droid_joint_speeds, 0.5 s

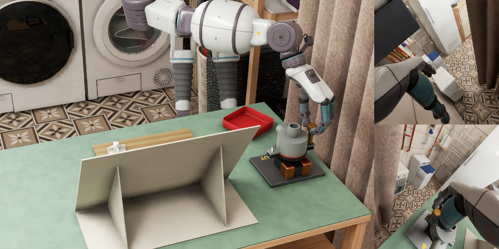R joints 93 12 -79 73 55 -60 32, 849 156 139, 0 -1 -100, 85 52 0, 17, tips 23 40 152, 34 77 154, 9 78 154. L joints 35 46 37 87 49 -95 -27, 572 775 200, 0 0 -100, -100 0 0, 119, tips 21 13 152, 30 -130 154, 6 -130 154. Torso joints 514. Camera 2231 -368 1035, -84 11 -53, 12 99 2

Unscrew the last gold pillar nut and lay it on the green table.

[0.00, -0.10, 0.13, -0.47, 1.06, -0.01, -1.94, 0.99, -0.003, 0.001, 0.000, 0.000, -0.005, -0.001, 0.000, -0.002, 0.000, 0.00, 0.00, 0.00, 0.00, 0.00, 0.00, 0.00, 0.00, 0.000, 0.000, 0.000, 0.000, 0.000, 0.000, 0.000, 0.000, 0.000, 0.001]
